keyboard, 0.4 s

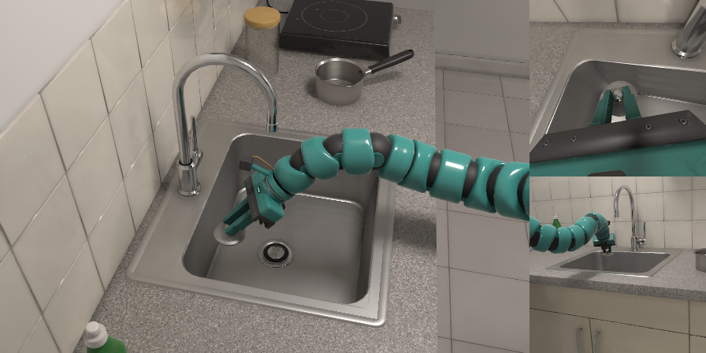R -66 844 774, -70 70 -11, -17 -1 99, 19. Camera 1040, 0 68 74, 100 0 0

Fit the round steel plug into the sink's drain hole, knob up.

> d57 f51 w50 q11 x19
